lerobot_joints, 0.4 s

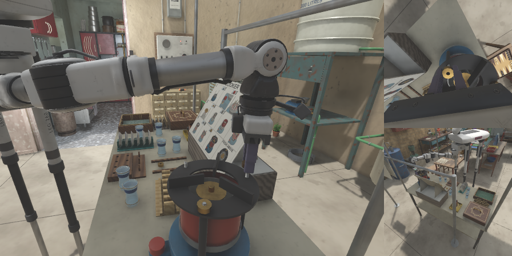R joints 26 98 -86 50 -87 98 -162, 915 -5 245, 0 0 -100, 11 -99 0, 24. Torso joints 688. Base. Camera 885 -407 471, -24 91 -35, 97 26 2
{"j1.pos": 25.6, "j2.pos": 97.6, "j3.pos": -86.3, "j4.pos": 49.9, "j5.pos": -86.5, "j6.pos": 97.9, "j7.pos": -161.5, "grip.pos": 22, "t1.pos": 688.2, "forward.pos": 0.0, "left.pos": 0.0, "turn_left.pos": 0.0}

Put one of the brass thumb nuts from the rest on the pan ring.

{"j1.pos": 25.7, "j2.pos": 96.7, "j3.pos": -86.8, "j4.pos": 50.2, "j5.pos": -86.9, "j6.pos": 96.9, "j7.pos": -161.5, "grip.pos": 0, "t1.pos": 688.2, "forward.pos": 0.0, "left.pos": 0.1, "turn_left.pos": 0.0}
